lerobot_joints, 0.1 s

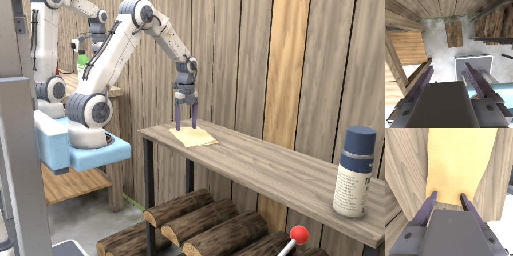R joints -10 30 104 0 46 114, 703 -109 15, 0 0 -100, -97 24 0, 59. L joints 28 1 109 0 70 -28, 570 339 184, 0 0 -100, 0 -100 0, 80. Torso joints 537. Camera -115 -1121 421, 61 73 -30, 77 -64 1
{"right_j1.pos": -10.2, "right_j2.pos": 30.1, "right_j3.pos": 103.6, "right_j4.pos": -0.2, "right_j5.pos": 46.5, "right_j6.pos": 114.2, "right_grip.pos": 74, "left_j1.pos": 28.0, "left_j2.pos": 1.3, "left_j3.pos": 109.0, "left_j4.pos": 0.0, "left_j5.pos": 69.7, "left_j6.pos": -28.0, "left_grip.pos": 100, "t1.pos": 536.9}

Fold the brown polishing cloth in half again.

{"right_j1.pos": -10.3, "right_j2.pos": 30.0, "right_j3.pos": 103.6, "right_j4.pos": 0.0, "right_j5.pos": 47.0, "right_j6.pos": 114.1, "right_grip.pos": 75, "left_j1.pos": 27.9, "left_j2.pos": 1.3, "left_j3.pos": 108.9, "left_j4.pos": 0.0, "left_j5.pos": 69.8, "left_j6.pos": -28.0, "left_grip.pos": 100, "t1.pos": 536.8}
